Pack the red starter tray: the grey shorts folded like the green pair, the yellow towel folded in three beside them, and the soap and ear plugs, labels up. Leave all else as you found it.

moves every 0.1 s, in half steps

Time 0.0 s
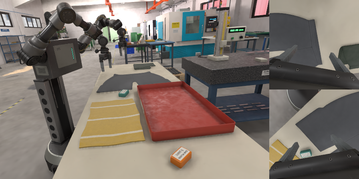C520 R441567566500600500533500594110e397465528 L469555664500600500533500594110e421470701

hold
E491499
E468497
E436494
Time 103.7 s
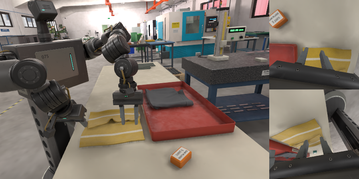C520 R440582390506582557401499511039e375518339 L490583388498599483401500510040e479501464

B515501486
R499496508 L499494508
R500496510
L501496504
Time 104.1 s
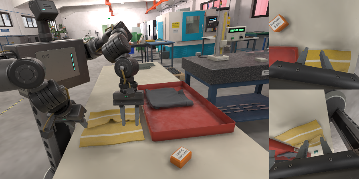C520 R441581390506582557401500511039e376518337 L491582387498598483401500511040e482501460

hold
hold
hold
hold
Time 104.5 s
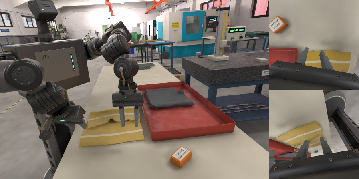C520 R441581388506582557401500512039e375518337 L491582386498599483401500511040e482501459

hold
hold
hold
R502522506500492500500 L505524514507492500500 B500500500
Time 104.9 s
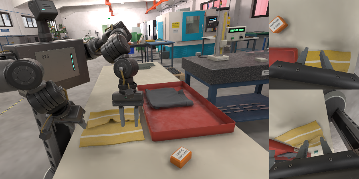C520 R441582389506582557401500511039e375518337 L491583386498599483401500511040e482501459

R505544516500484500500 L512546529513484500500
R507558520500482500500 L517558535516482501500
R508558517500482500500 L519558535516482501500
R506556515500482500500 L515558534514482499500
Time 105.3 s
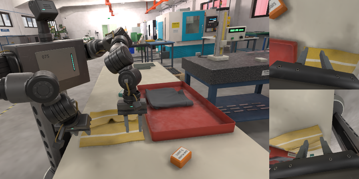C520 R442593392498582557400499498039e382523339 L494595393499600494400499498040e482508457

R505554516502482499500 L511554532514482499500
R504550512499488498500 L507552522510488500500
R501544504 L504546509504496499500
R500530500 L501530502
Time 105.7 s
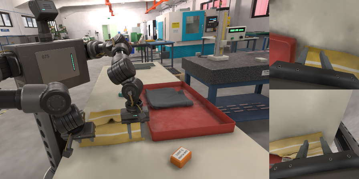C520 R443603394495582557400500491039e387528342 L496605397500600500400500491040e481515455

R500520500 L499518498
R500512500 L500512500
R500512500 L500512500
hold
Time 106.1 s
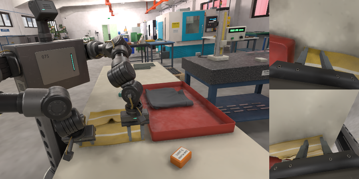C520 R443606394495582557400500491039e387530342 L495607397500600500400500491040e481518454

R500504500
hold
hold
R502504499501500502496 L498506501500500500495
R503504500 L496506501
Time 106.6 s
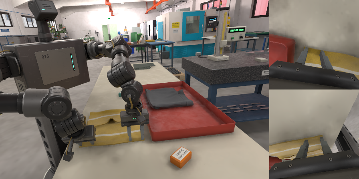C520 R443606394495582557400500491037e387530342 L495607397500600500400500491040e481518455

R506504501500500500495
R506504501500500500495 L496506501501500502495
R506504501 L496506501
R504504499498500501495 L496506501500500500495
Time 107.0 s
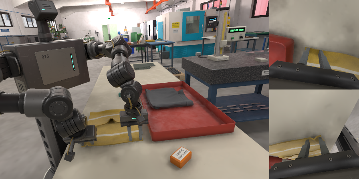C520 R444606394495582558400500491026e388530343 L494607397500600500400500491027e481517455

R504504499 L494506499
R503504500500500500495 L494506499500500500495
R506504501 L494506499
R504504499500500500495 L494506499501500502495
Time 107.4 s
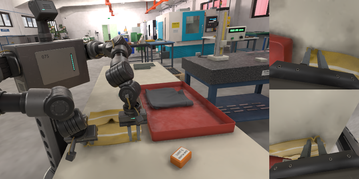C520 R445606394495582558400501491016e389530343 L493607397500600500400500491018e481517455

R506504501
R504504499498500501495 L496506501500500500495
R504504499 L494506499
R504504499498502501497 L494506499500500500496
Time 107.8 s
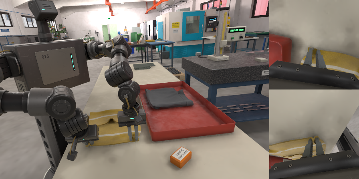C520 R446606394495582557400500491008e390530343 L492607397500600500400500491010e481517455

R504504499
R504504499500500500497 L496506501501500502497
hold
L497508500500500500497
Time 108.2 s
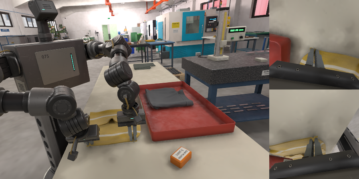C520 R446606394495582557400501491005e390530344 L492607397500600500400500491006e481517455

hold
hold
hold
R501488504498500501500 L501490494498500501500
R500472513494500499500 L501474494496500501505
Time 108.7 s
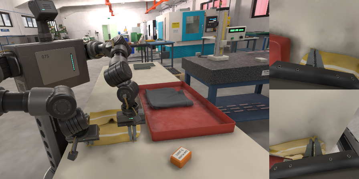C520 R446605395495582557400500491004e390530344 L492606396500600499400500491004e481517455

R500458523490502497505 L500458507492500499500
R497450532488502497500e500462500 L499448526489500498500
R496448538488502497500 L497444535484500499500
R495452536486500498500 L497448535486500501500
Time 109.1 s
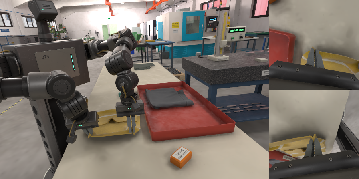C520 R446595400498587550400502492004e390523344 L491597400501600491400500491004e490508464

R497452535486500498500 L498448534487500500500
R497452535488500497500 L497452535487500500500
R493454548484502495500 L496450548482500499500
R493454560479502496500 L493452560479500499500
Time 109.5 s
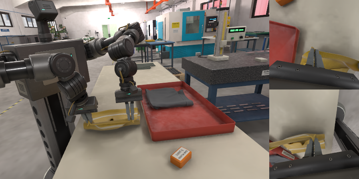C520 R445586408501591541400504493004e394515346 L491586408502598481400500491004e500501479

R495454569476502495500 L494450568476500498500
R494460568476500495500e551432551 L494458568476500498500
R494486555481500495500e545440549 L495484556480500500500
R494514542485500496500e542464546 L495510544484500499500
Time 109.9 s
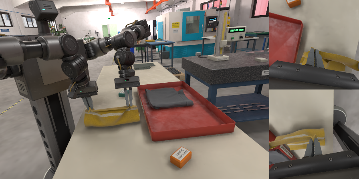C520 R444578422505597525401507493004e404503356 L489578421503593464400500491004e510498500

R495530534487500500500 L497526535487500500500
R498532534487500500500 L497530532487502500500
R497532540486500498500 L499534538486500498500
R494536542484500499500 L497536542486500498500
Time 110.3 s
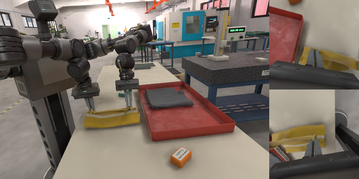C520 R444584428506598517401507492004e414502365 L489583427504590457400500491004e515505511

R494540542484500499500e552492569 L495538544484500499500
R496542541486500498500e548486574 L495538544484500499500
R497544535483500498500 L496542548483500498500
R496542531483500498500 L496540548483500498500
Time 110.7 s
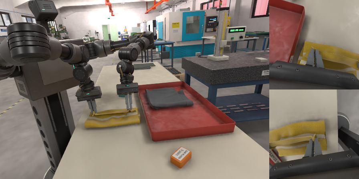C520 R443592437506600506401507491004e424501380 L488591436505585447400500491004e518516524

R499526518489500498500 L497526532489500498500
hold
L499500498
Le500494497
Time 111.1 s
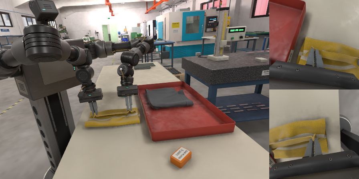C520 R442597440507600499401507491004e428503386 L488595442505581441400500491004e519521531

hold
R500500503
hold
hold
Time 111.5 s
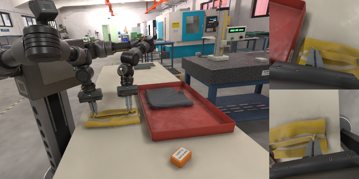C520 R442597440507600499401507491004e428503386 L488596442505581442400500491004e519521531

hold
L499500498
L499500498
hold
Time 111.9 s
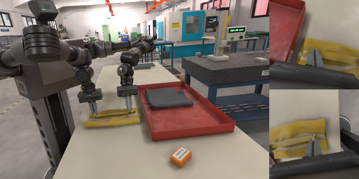C520 R442597440507600499401507491004e428503386 L487596442505581442400500491004e519521531

hold
R499508508496500498500 L498508517496500501500
R498516517492500499500 L497516535492500499500
R496516528490500500500 L498516547489500498500
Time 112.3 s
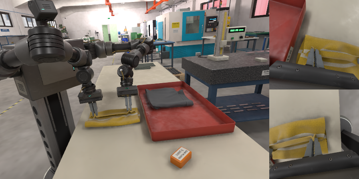C520 R442599442508600496401507491004e430504390 L487598446506579439400500491004e519524536

R497510532490500500521 L498510544490500500521
R493506520 L502506526494500499500
R489502506497500500536 L507502510497500500531
R486500498 L510500500
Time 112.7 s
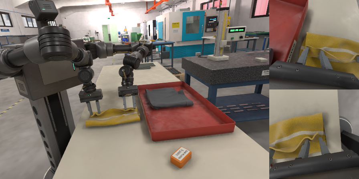C520 R441600445508599492401507490038e433504397 L488599451506576436400500491040e518528546

R489500498 L511500502
R493500500
hold
hold
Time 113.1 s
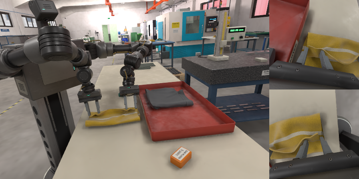C520 R439600446508599492401507490040e433504397 L489599451506576436400500491040e517529548

hold
R496496511500500500504 L500498510500500500504
R494492525 L501492524502500499500
R492482539504500502500e502472529 L500482540504500499500
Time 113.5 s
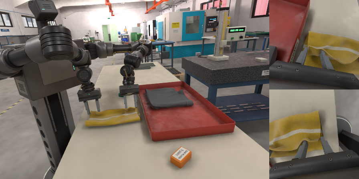C520 R438599449508599492401507490044e433503399 L489598454506577436400500491044e517528550

R493472548508500504500e496456531 L498472547508500501500
R493460550512500506500e492458516 L497462540514500502500
R492454549516500508500e490472497 L498454527517500502500
R494452532520500510500 L502454509520500503500
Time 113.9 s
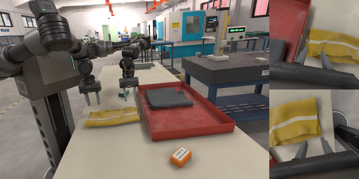C520 R437591459503600501400503491044e432496403 L489589462505582444400500491044e516519553

R495460516520500510500 L504462495520500503500e501432449
R498474504 L503476490513500500500
L501490494
hold
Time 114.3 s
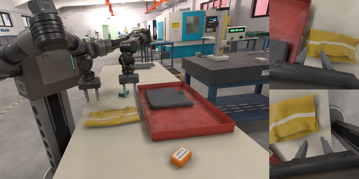C520 R437586460500600509400501491044e430494398 L489585460505586450400500491044e516509547

R501500504
hold
hold
hold
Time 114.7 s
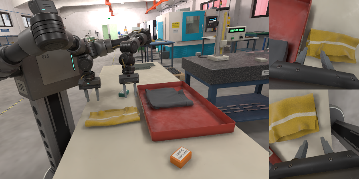C520 R437586460500600509400501491044e430494398 L490585461505586450400500491044e516509547

R499502498 L499500498
hold
hold
hold
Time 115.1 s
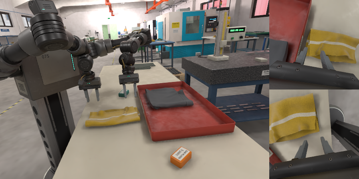C520 R437587460500600508400500491044e430494397 L490585460505586450400500491044e516509546

R515526474507500502500 L487530480
R529554448511500502500 L478562461
R529568443513500500500 L480574460503500500500
R519564456511500502500 L489562473
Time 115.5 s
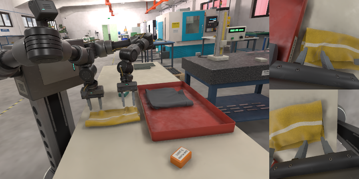C520 R441597451498599516400500491044e428504387 L486597454504587451400500491044e518516537

R508550481 L494546492
R499538498502500499500 L500534503
R492526503 L506524505e500516507
R489516498 L511516502
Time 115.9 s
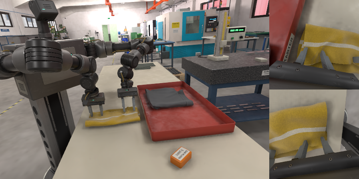C520 R441604450498598518400500491044e428512383 L487604454505587450400500491044e519523535

R486508495 L513508500
R485506496 L511504502
R487504500 L511504502
R492504499 L510504500
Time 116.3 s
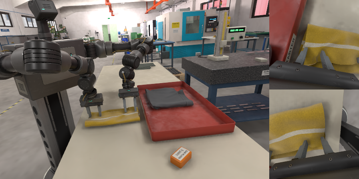C520 R439605449499598518400501491044e428513382 L488604454504587450400500491044e519523537

hold
hold
hold
R500504500498500501495 L503504500500500500495
R502506499 L500504500
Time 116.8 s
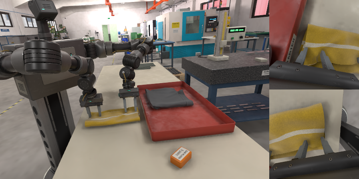C520 R439605449499598517400501491043e428513382 L488604454503587450400499491044e519524537

R504504499 L497502500
R504504499501500502495 L496504501500500497495
R506504501 L494504499
R506504501500500500495 L494504499502500499495
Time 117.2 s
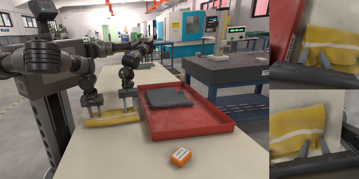C520 R440605449499598518400501491031e428513382 L487604454505586450400500491032e519524537

R507504500 L493502500
R507504500498500501495 L494504499501500502495
R507504500 L493504498
R506504501500500500495 L494504499500500500495
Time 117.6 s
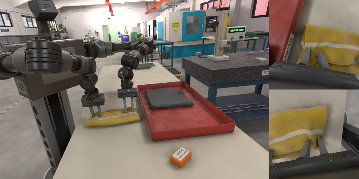C520 R441605450499599517400500491021e428513383 L486604454504587450400500491023e519524535

R507504500 L493504500
R504504499500502500495 L493504500500500500495
hold
R502504499500500500495 L498504501501500502495
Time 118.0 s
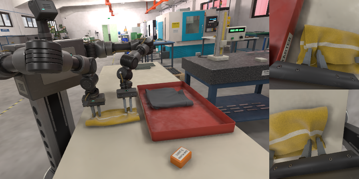C520 R442605450499598517400501491014e428513383 L485604454504586449400500491015e519524535

hold
R500506500501500502496 L500504500502500499495
hold
R499504498498500501497 L503504500503500500496
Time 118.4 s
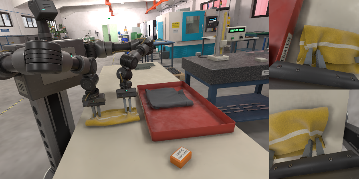C520 R442605450499598518400501491012e428513383 L485604454505586450400500491013e519524534

L503504500
R500506500498500501497 L503504500500500500497
R500506500501500502497 L502504499500500500497
R497504500501500502497 L502504499500500500497
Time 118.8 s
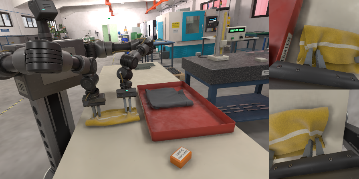C520 R442605450499598518400500491011e428513383 L485604454504586450400500491012e519524535

L503504500502500499505
R499506498498500501497
L502504499502500499505
hold
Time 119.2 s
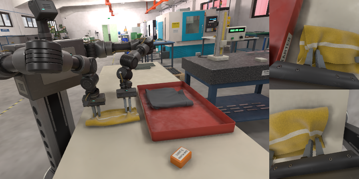C520 R442605450499598517400500491010e428513383 L485604454504586450400500492011e519524534

hold
R499490498 L502490499
R498474494e493472498 L502474496500498500500
R499456486500500500497e485456486 L504454485
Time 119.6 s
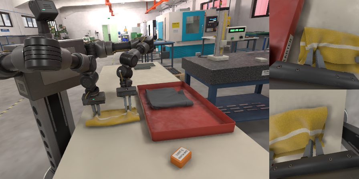C520 R442603449499599517400500491010e428511383 L485602453504587450400500491010e519521534

R500438477 L502438473500500500505
R502424463502500499500 L504424459499498496500
R505420454500500497500 L507420450498496491500
R507424447500500497500 L509422443497496490500e485426446
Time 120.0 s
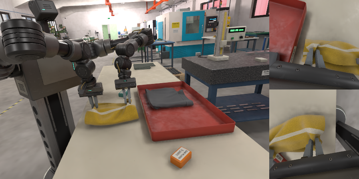C520 R443586441501598518400502491009e421499376 L486585444508586449401503490010e518509527

R507432447500500497500 L509430446496496491500e482434453
R505458466500500497500 L505458466
R502484489 L503484488499498498500
hold
